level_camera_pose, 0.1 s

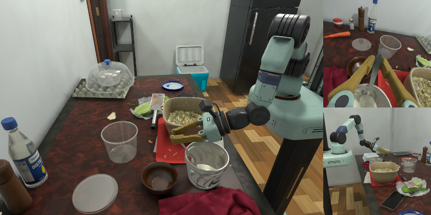R 38 370 455, -90 41 11, 13 1 99, 13. Camera 1281, -1 51 86, 100 1 0
R510593364410541511513501599013

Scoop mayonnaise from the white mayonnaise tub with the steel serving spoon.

R511594364408538511512501599000
